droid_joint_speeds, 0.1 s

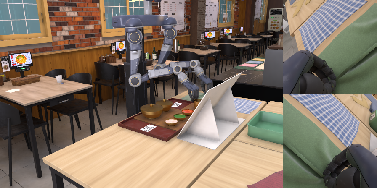R joints -43 3 6 96 -18 -66 31, 421 -5 14, 1 0 -100, 99 15 1, 0, tips 15 44 121, 20 54 125, 4 51 124, -13 49 122, -27 51 109. L joints 38 -12 -30 107 6 -61 -19, 415 188 14, 1 -1 -100, -99 13 -1, 0, tips 16 -46 121, 21 -58 125, 4 -53 123, -13 -53 121, -28 -55 109. Torso joints 634. Base. Camera 1225 -1453 547, -64 72 -28, 75 66 -4

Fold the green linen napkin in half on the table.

[0.00, 0.00, 0.00, -0.01, 0.00, 0.00, 0.00, 1.00, 0.000, 0.000, 0.000, 0.000, 0.000, 0.000, 0.000, 0.000, 0.000, 0.000, 0.000, 0.000, 0.000, 0.000, 0.000, 0.00, 0.02, -0.01, -0.01, 0.00, -0.01, 0.02, 1.00, 0.000, -0.010, -0.006, -0.004, 0.011, -0.006, 0.000, 0.000, 0.000, 0.000, 0.010, 0.000, -0.001, 0.011, 0.000, 0.000, 0.000, 0.000, 0.00]
